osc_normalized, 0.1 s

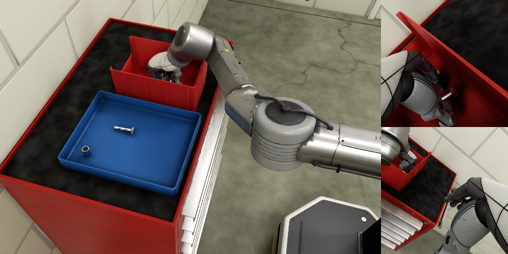R 518 -265 249, 0 0 -100, 100 0 0, 104, tips 9 -10 133, 25 112 135, 7 113 135, -11 113 131. L 791 -76 9, -9 -2 -100, -97 23 8, 8, tips 17 -33 122, 18 -68 124, 7 -47 73, -11 -45 65. Camera 548 603 724, 15 -60 -79, -96 -27 2

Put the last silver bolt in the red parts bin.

[0.000, 0.000, 0.000, 0.000, 0.000, 0.000, -1.00, 0.000, 0.000, 0.000, 0.000, 0.000, 0.000, 0.000, 0.000, 0.000, 0.000, 0.000, 0.000, 0.000, 0.000, 0.000, 0.000, 0.000, 0.000, 0.83, 0.000, 0.000, 0.000, 0.000, 0.000, 0.000, 0.000, 0.000, 0.000, 0.000, 0.001, 0.007]
